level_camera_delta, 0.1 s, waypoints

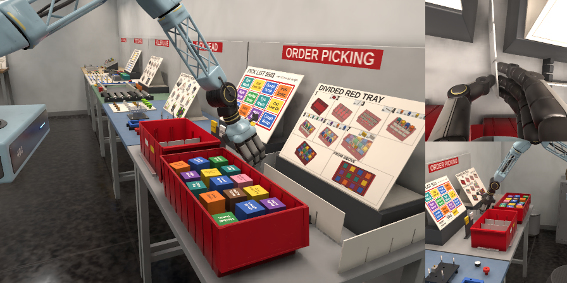R 158 428 1076, 44 89 8, 47 -15 -87, 0, tips 0 -12 174, 30 7 177, 0 9 177, -30 10 177. Base. Camera 508, 1 31 95, 100 -2 0

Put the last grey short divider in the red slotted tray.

R498500498501499502500t500519490i500490496m500491496r500490496 B499500500
